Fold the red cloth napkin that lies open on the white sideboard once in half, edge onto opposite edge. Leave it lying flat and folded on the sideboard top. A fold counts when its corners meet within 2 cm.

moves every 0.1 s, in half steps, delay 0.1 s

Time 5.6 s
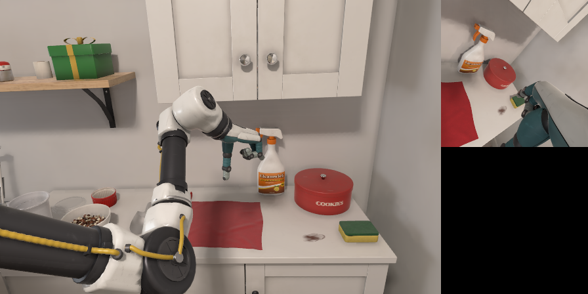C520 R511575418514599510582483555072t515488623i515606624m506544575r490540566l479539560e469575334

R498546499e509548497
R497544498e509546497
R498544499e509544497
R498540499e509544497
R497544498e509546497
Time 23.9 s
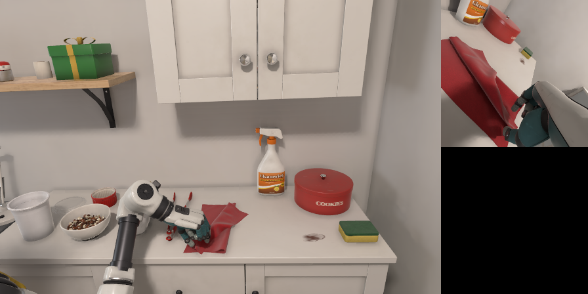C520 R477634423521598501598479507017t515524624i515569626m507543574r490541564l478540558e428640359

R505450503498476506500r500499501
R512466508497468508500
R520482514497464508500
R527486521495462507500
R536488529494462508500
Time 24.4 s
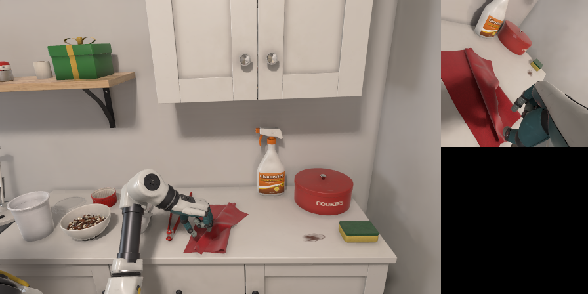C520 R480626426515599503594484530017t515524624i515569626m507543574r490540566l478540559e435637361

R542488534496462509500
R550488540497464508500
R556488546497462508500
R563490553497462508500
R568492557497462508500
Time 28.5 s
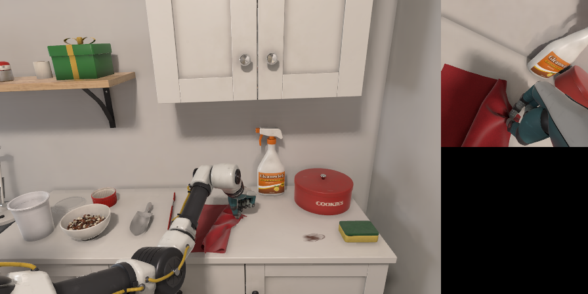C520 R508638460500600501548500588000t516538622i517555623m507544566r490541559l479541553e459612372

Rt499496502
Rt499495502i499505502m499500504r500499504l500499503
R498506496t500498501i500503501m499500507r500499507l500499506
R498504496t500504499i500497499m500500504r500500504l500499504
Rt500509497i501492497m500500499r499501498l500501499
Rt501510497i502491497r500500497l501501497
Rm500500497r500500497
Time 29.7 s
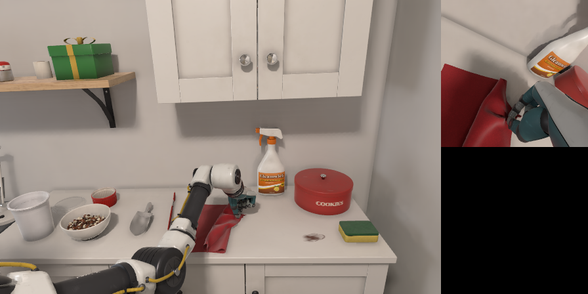C520 R508638460500600500548500588000t515542622i517552623m506544567r490541559l479540554e459612372

R497504498t501509497l500501498
Rm500501498r499501499
hold
R498496499500500500500r500501499
R497490498r500501499
R494484498
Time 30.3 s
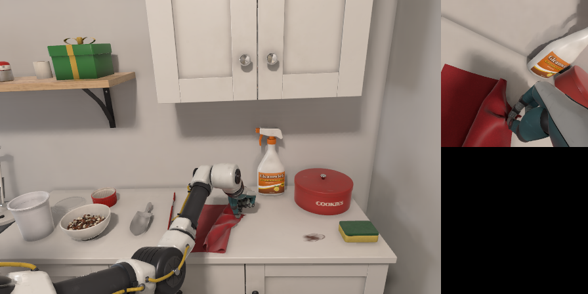C520 R508638460500600500548500588000t515541622i517551624m506545563r490543556l478541551e459612372

R493474500
R493470500
R493472500
R496480499
R498496496t500499502i499501502m500499511r500497510l501498509
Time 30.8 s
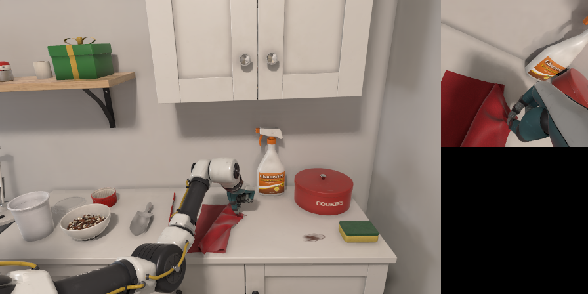C520 R507633461500600500548500588000t515542622i517551624m506545563r490543556l478541551e458611373

hold
Rt500501501i500498501
R498496499t501502499i501497499
Rt501509497i501491497m500500499r500500499l500500499
R498496499t502513496i502487495m500500497r500500498l500500498
R510496492504500505500t502510497i502490496r500500498
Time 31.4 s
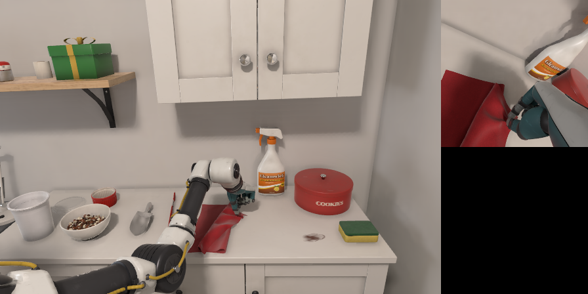C520 R507634460500600500548500588000t515541624i517552625m506544573r490540566l479539560e458611373

R524496483509500516500t501503499i501497499m500499500r501500500
R536496476513500524500t501497500i500504500m500500503r500500502l500500501
R538496477513498526500t500496500i499505500m500500503
R531500480513498524500
R523506484512498521500
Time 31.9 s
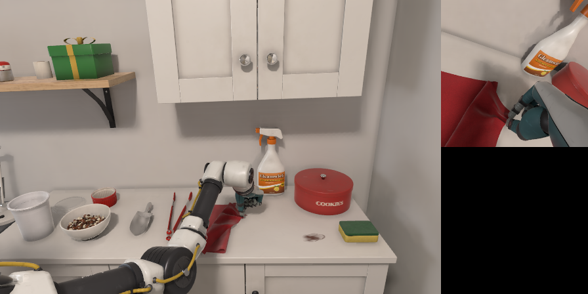C520 R513634458487599507547500588000t515539624i517554625m506544574r490540565l479539559e466609368

R514512490508500513500
R507516493
R493510500
R478504504500500500500
R469496510
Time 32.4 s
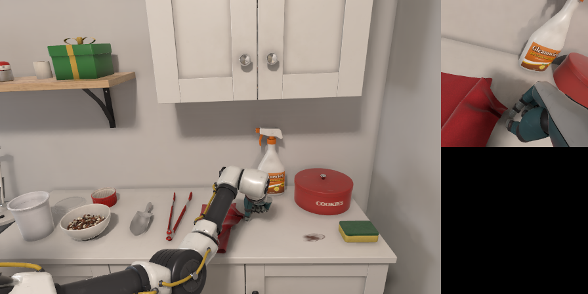C520 R516637456478597512547500588000t515537624i516556625m506544574r490540566l478539559e470608365

R467494509
R466492511
R466490511
R469486510
R470482508
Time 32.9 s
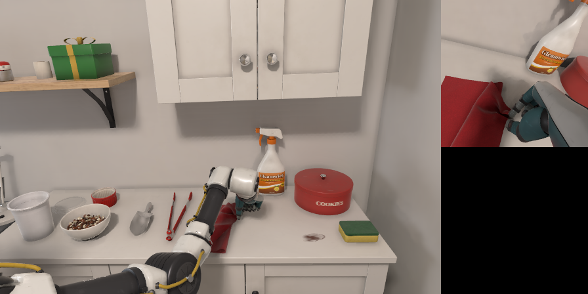C520 R509636459478597512547500588000t515537624i516556625m506544574r490540566l478539559e467611366

R469484510500492500500
R468488512500484500500
R466492511500484500500
R466498511
R469498510
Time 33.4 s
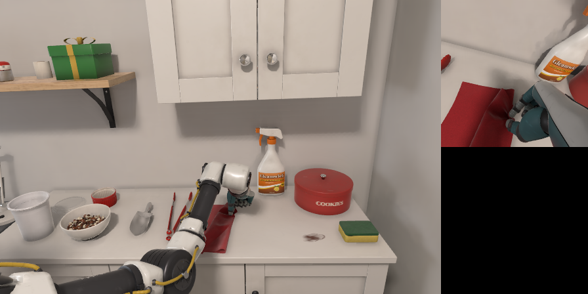C520 R502634462477597510540500592000t515537624i516556625m506544574r490540566l478539559e464611369

R473500508
R482498505
R490498500
hold
hold
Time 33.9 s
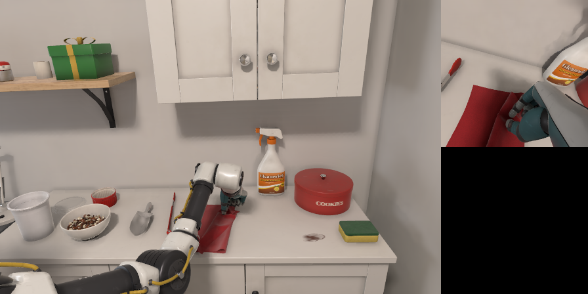C520 R497635464477597510539500592000t515537624i516556625m506544574r490540566l478539559e461612370

hold
hold
R498472496
R501450496498500496500
R510448492495502487500
R521468488490506476500t500494500i499506500
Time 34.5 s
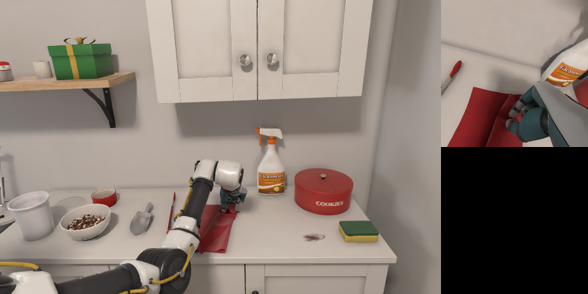C520 R497631464477597510540500592000t515537624i516556625m506544574r490540566l478539559e461611371

R538486480488506472500t500485500i499515500
R550490476488506475500
R549494475490506479500
R536494479493504485500
R519494486497502491500
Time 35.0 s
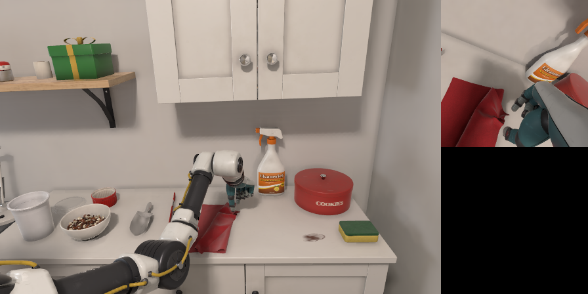C520 R507627460496600502544500590019t515523624i515571625m506544574r490540566l478539559e461608373

hold
hold
hold
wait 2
R493500507499486497500t500505500i500490500
R489502516499472494500
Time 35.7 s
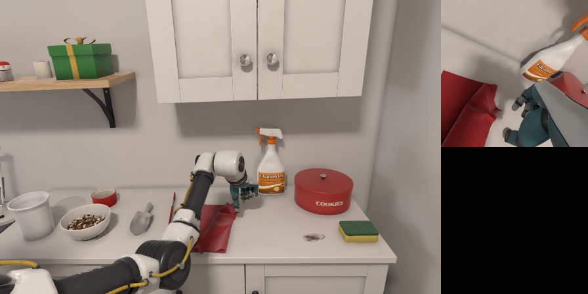C520 R510627458500600500544500590020t515522624i515571625m506544574r490540566l478539559e461608372

R485504521499464494500t500505500i500494500
R486506517499464494500t500504500i500497500
R488508514499464494500t500504500
R490508510498464492500t500504500
R492508509500464493500i501496499
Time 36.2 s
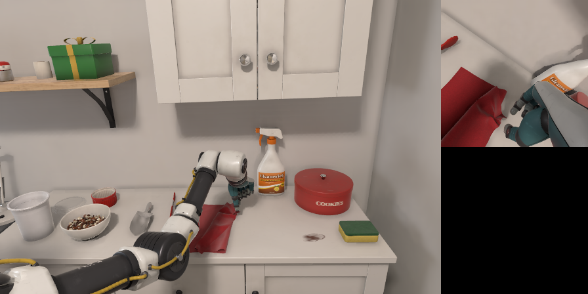C520 R508630463504600499519500598009t515529624i515562626m506544574r490540566l478539559e461604375

R492512504500466493500i500500499
R496518499501478496500i500501500
R497524498
R498524496
R498516496
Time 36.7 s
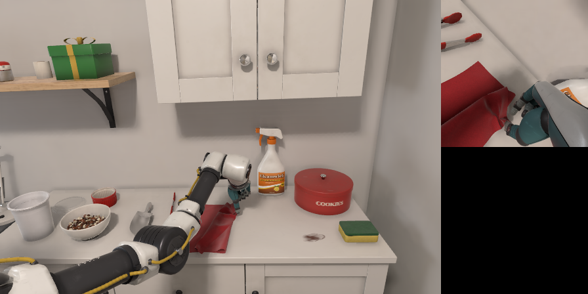C520 R507634464509600501498500600006t515532624i516561625m506544574r490540566l478539559e461602376

R498506496500500500500
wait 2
R497494498
hold
Rt500502500i500498500
R495494497t501506498i501494498m500500499r500500499l501500499
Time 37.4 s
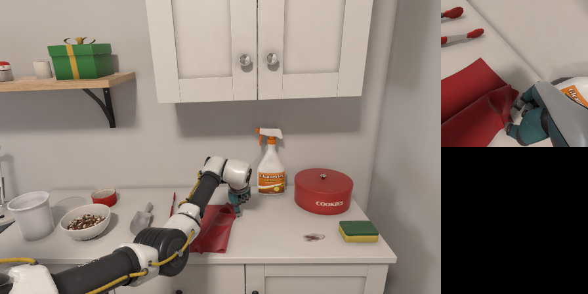C520 R507637464509600500498500600006t515532624i516561625m506544574r490540566l478539559e461602376

Rt501511497i501489497m500500497r500500497l501500497
Rt501510497i502490497
Ri501494498m500500497r500500497l500500497
Rt499494502i499505502m500500503r500500503l500500503
Rt500499501i500501501m500500502r500500503l500500503
Rt500504499i500496499m500500499r500501500l500501500
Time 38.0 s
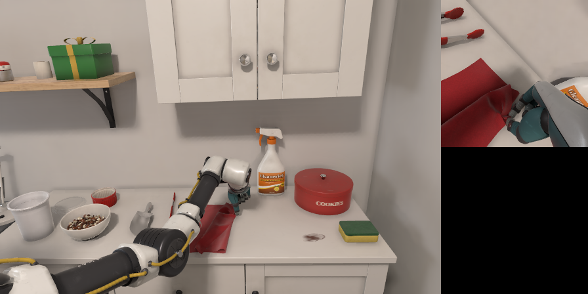C520 R507637464509600500498500600000t516539623i517554624m506544572r490540563l479539557e460603376

Rt501510497i502490497m500500497r500500497l500500497
Rt500501501i500499501m500500502r500500501l500499501
Rt499497501i499503501
Rt500503499i500498499m500500502r500500502l500500502
Rt500509497i501492497m500500497r500501498l501501498
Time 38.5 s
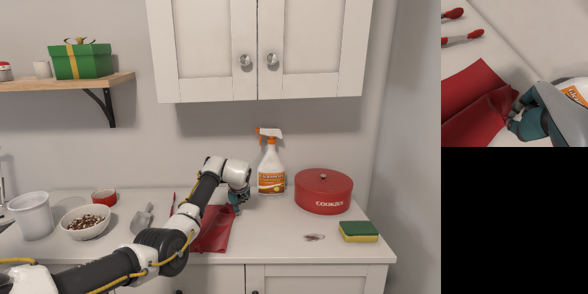C520 R507637464509600500498500600000t515538624i516554625m506544574r490540565l479539559e460603376

Rt501511497i502490497r500500497
Rm500500497r500500497l501501497
Rm500500497r500500497l500500498
Ri501491496m500500497r500500497l500500498
Ri501490496m500500497r500500497l500500498
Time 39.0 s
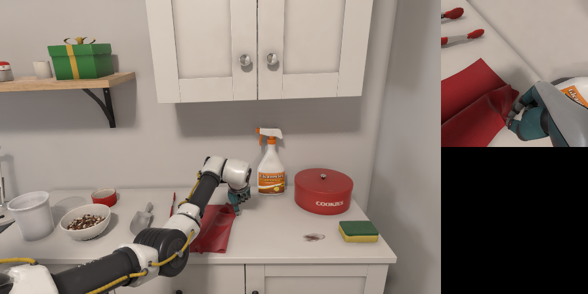C520 R507637464509600500498500600000t516540624i517553625m507544570r490540562l479540556e460603376

Rm500500497r500500497l500501498
Rm500500497l500501498
Rm500500497r500501498l500501498
Rm500500497l500501498
R496494495m500501498
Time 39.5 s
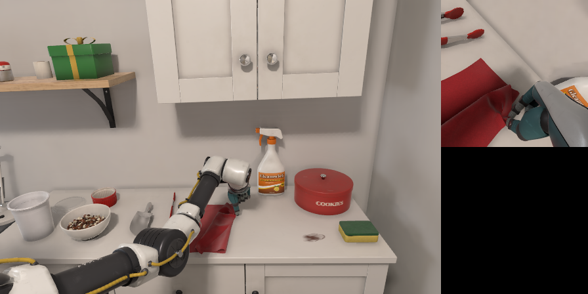C520 R507637464509600500498500600000t515540624i517553625m507544565r490540558l478541552e460603376

Rr499501499
Rm500501499
Rr500501499
Rr500502499
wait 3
R494472498
R491450499
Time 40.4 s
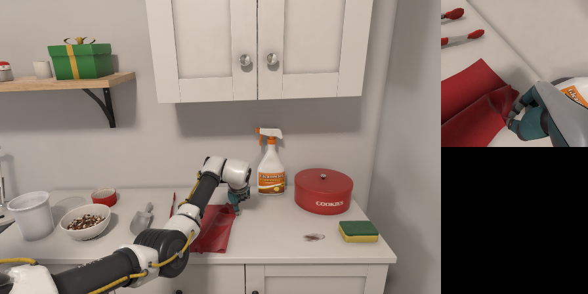C520 R507636464509600500498500600000t515540624i517553625m507545563r490543556l478542551e461603376

R483434503503504495500
R475436505505508489500
R464446507507510483500
R459454510509510480500
R460466509509510480500
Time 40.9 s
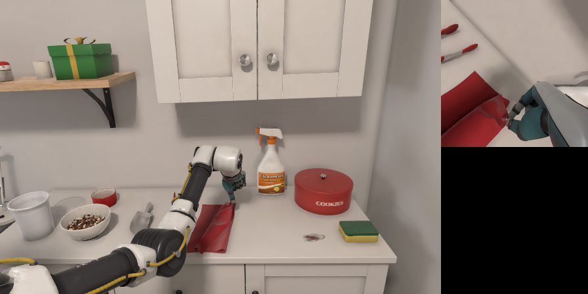C520 R504625465513599502501498600000t515540624i517553625m507545563r490543556l478542551e458604377

R467476509507508483500
R479486502505506489500
R490492500t501510496
hold
hold
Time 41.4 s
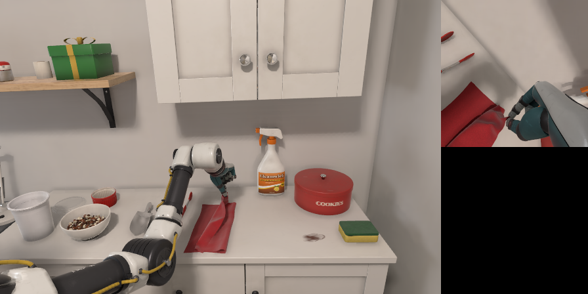C520 R497620468526596507507491599000t515540624i517553625m507545563r490543556l478542551e453610377

hold
hold
hold
Rt501510497
hold
